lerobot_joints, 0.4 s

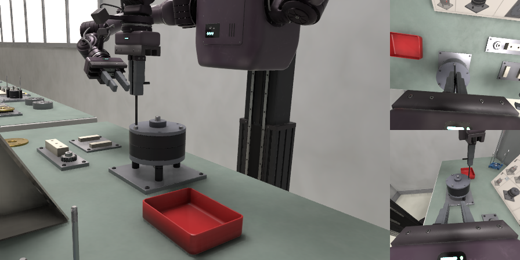R joints 79 83 -97 122 -33 37 49, 385 -137 192, 0 88 -47, 100 0 0, 28. L joints 124 21 -120 105 -66 25 -9, 460 73 208, 1 1 -100, 0 -100 -1, 5. Torso joints 779. Base. Camera 855 725 293, -64 -74 -22, -76 65 4
{"right_j1.pos": 79.4, "right_j2.pos": 83.4, "right_j3.pos": -96.6, "right_j4.pos": 122.1, "right_j5.pos": -33.3, "right_j6.pos": 37.3, "right_j7.pos": 48.7, "right_grip.pos": 25, "left_j1.pos": 124.1, "left_j2.pos": 20.8, "left_j3.pos": -120.0, "left_j4.pos": 105.1, "left_j5.pos": -65.8, "left_j6.pos": 25.4, "left_j7.pos": -8.5, "left_grip.pos": 4, "t1.pos": 779.3, "forward.pos": 0.0, "left.pos": 0.0, "turn_left.pos": 0.0}

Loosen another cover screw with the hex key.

{"right_j1.pos": 79.4, "right_j2.pos": 83.3, "right_j3.pos": -96.6, "right_j4.pos": 122.1, "right_j5.pos": -33.3, "right_j6.pos": 37.3, "right_j7.pos": 48.7, "right_grip.pos": 25, "left_j1.pos": 123.5, "left_j2.pos": 20.7, "left_j3.pos": -120.3, "left_j4.pos": 104.9, "left_j5.pos": -65.4, "left_j6.pos": 24.8, "left_j7.pos": -8.6, "left_grip.pos": 0, "t1.pos": 779.3, "forward.pos": -0.1, "left.pos": -0.3, "turn_left.pos": 0.0}
